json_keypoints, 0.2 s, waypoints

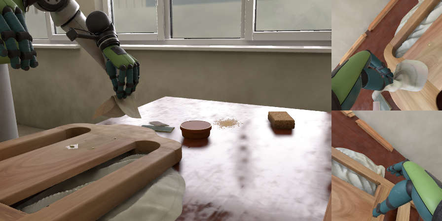R 624 0 287, 0 0 -100, 89 46 0, 96, tips 15 -12 123, 21 106 124, 4 106 125, -13 107 122, -28 104 102. L 403 308 148, 1 1 -100, -97 -23 -1, 0, tips 15 -37 125, 22 -48 125, 7 -49 126, -12 -47 122, -28 -48 109. Camera 1257 -77 342, -82 51 -26, 53 84 -3
{"right": {"points": [623.8, 0.4, 407.4, 572.3, -26.2, 287.4, 675.4, 26.9, 287.4], "thumb": [14.9, -12.0, 123.1], "index": [21.1, 105.6, 124.2], "middle": [3.9, 106.3, 125.3], "ring": [-12.6, 106.7, 121.6], "little": [-28.1, 104.3, 102.2]}, "left": {"points": [402.1, 307.3, 268.1, 392.9, 305.8, 148.0, 412.4, 310.4, 148.2], "thumb": [14.8, -37.2, 125.2], "index": [21.7, -48.2, 125.0], "middle": [6.6, -49.0, 126.0], "ring": [-12.4, -47.1, 121.9], "little": [-27.9, -48.5, 109.4]}}

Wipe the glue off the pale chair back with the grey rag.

{"right": {"points": [624.0, 0.2, 407.2, 572.5, -26.4, 287.2, 675.6, 26.7, 287.2]}, "left": {"points": [426.8, 218.4, 263.3, 417.9, 216.3, 143.3, 437.0, 222.2, 143.4], "thumb": [20.2, -75.8, 105.7], "index": [18.3, -28.7, 115.0], "middle": [4.8, -37.1, 119.4], "ring": [-12.4, -47.5, 121.9]}}
